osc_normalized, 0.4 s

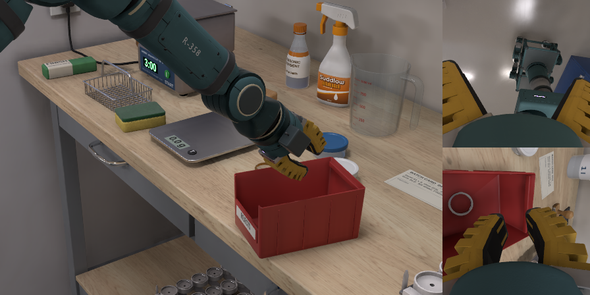R 751 -123 1034, 71 1 -71, 71 1 71, 24. L 484 256 1248, 0 0 -100, 0 -100 0, 87. Camera 78 -866 1551, 51 73 -45, 82 -57 0

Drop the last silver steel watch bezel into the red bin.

[-0.157, 0.097, 0.405, -0.012, -0.001, 0.001, -0.46, 0.000, 0.000, 0.000, 0.000, 0.000, 0.000, -1.00]
